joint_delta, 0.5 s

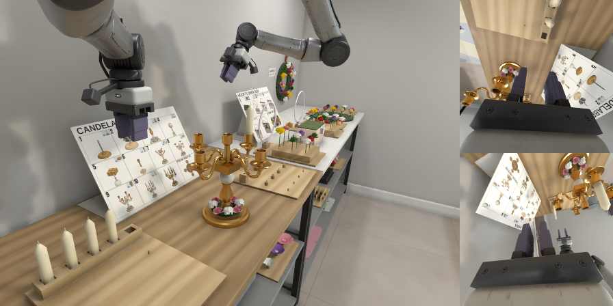R joints -38 23 12 140 52 -79 -49, 222 -255 390, 28 49 -82, -86 50 0, 15. L joints 39 48 -84 115 45 -76 -38, 336 209 297, 0 0 -100, 94 -33 0, 34. Torso joints 724. Base. Camera 0 749 473, 19 -92 -34, -98 -21 2

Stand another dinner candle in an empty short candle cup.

L477469496296519633378500 B500500500
